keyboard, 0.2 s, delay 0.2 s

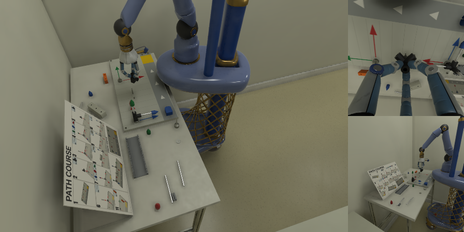R -222 719 886, 1 100 -1, -8 0 -100, 12, tips 0 -15 146, 11 6 147, -12 8 145. Base. Camera 868, -1 77 64, 100 1 0

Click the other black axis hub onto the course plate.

> a36 f11 w34 q11 x12
